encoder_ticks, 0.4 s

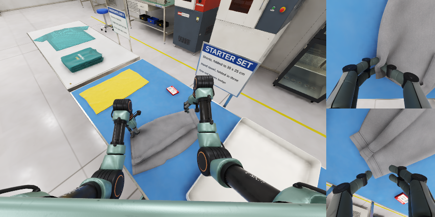R joints 31 -11 85 -11 -108 -84, 586 -169 127, 13 -1 -99, 8 100 0, 37, tips 0 -28 146, 12 26 147, -12 27 147. L joints 15 -7 92 -4 -109 49, 482 185 35, -5 -5 -100, -66 -75 7, 2, tips 0 9 143, 12 -11 145, -12 -11 145. Torso joints 759. Base. Head 1 51. Camera 129 1 714, 62 1 -78, 2 -100 0
2396,1926,3012,1927,819,1088,37,0,-28,146,12,26,147,-12,27,147,2217,1971,3093,2008,803,2609,2,0,9,143,12,-11,145,-12,-11,145,759,0,0,2048,2060,2633

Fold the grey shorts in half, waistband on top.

2434,1935,2926,1935,838,1258,40,0,-29,146,12,28,147,-12,27,147,2217,1971,3093,2008,803,2609,0,0,-7,135,12,2,140,-12,2,140,759,0,0,2048,2060,2633
